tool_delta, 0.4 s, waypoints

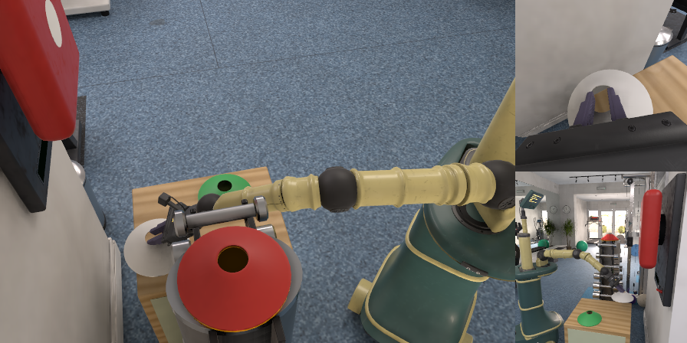R -284 1051 663, -76 65 5, 7 0 100, 24. Camera 1840, 0 76 65, 100 0 0

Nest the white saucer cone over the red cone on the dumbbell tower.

R527499477500501499506
